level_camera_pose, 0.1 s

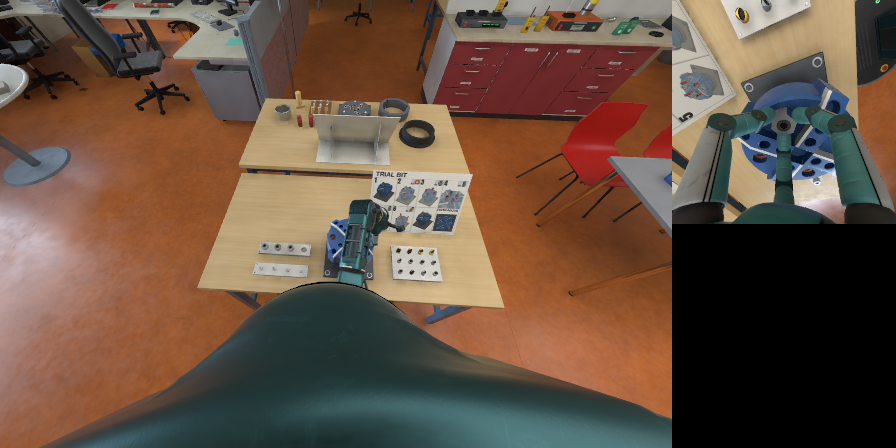R 133 763 417, 0 100 0, -80 0 -60, 25, tips 0 -21 151, 17 10 152, -18 11 152. Camera 962, 0 85 53, 100 0 0
R533691354500600500420500440025t500500500i500500500m500500500

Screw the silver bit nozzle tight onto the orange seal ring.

R533690354500600500411500454009t500513494i482490490m517490491
